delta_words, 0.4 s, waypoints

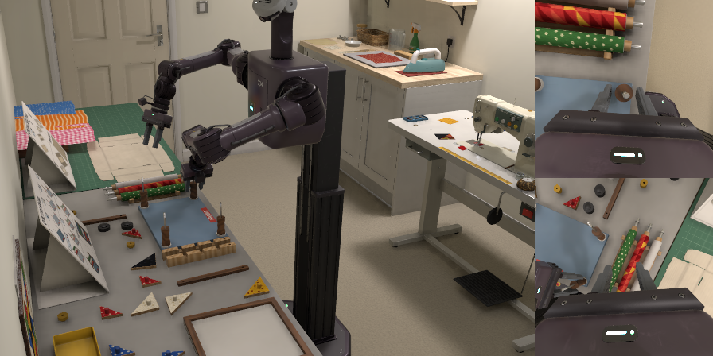R -430 785 2067, -25 91 -34, -79 0 61, 43. L -264 932 1995, -19 89 41, 91 0 42, 43. Base. Camera 997, 1 41 91, 100 -1 0

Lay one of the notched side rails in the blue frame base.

R right 0 L right 4 up 34 near 16 tipnear 1 ccw 1 B500500500
